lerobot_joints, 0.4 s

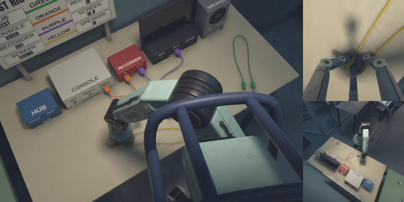R joints -23 19 119 -6 28 -120, 381 178 15, 7 5 -100, -85 53 -4, 23, tips 0 -20 147, 16 9 146, -17 9 147. Torso joints 230. Base. Camera 11 304 1113, 34 -26 -90, -65 -76 -2
{"j1.pos": -23.2, "j2.pos": 19.4, "j3.pos": 118.7, "j4.pos": -5.7, "j5.pos": 28.0, "j6.pos": -120.3, "grip.pos": 16, "thumb_x.pos": 0.0, "thumb_y.pos": -19.9, "thumb_z.pos": 146.9, "index_x.pos": 15.7, "index_y.pos": 9.1, "index_z.pos": 145.6, "middle_x.pos": -17.2, "middle_y.pos": 9.5, "middle_z.pos": 146.5, "t1.pos": 230.1, "forward.pos": 0.0, "left.pos": 0.0, "turn_left.pos": 0.0}

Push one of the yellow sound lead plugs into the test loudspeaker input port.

{"j1.pos": -23.2, "j2.pos": 19.7, "j3.pos": 118.7, "j4.pos": -5.7, "j5.pos": 27.6, "j6.pos": -120.3, "grip.pos": 9, "thumb_x.pos": 0.0, "thumb_y.pos": -13.9, "thumb_z.pos": 146.9, "index_x.pos": 13.7, "index_y.pos": 8.1, "index_z.pos": 146.6, "middle_x.pos": -13.2, "middle_y.pos": 7.5, "middle_z.pos": 146.5, "t1.pos": 230.0, "forward.pos": 0.2, "left.pos": 0.0, "turn_left.pos": 0.0}
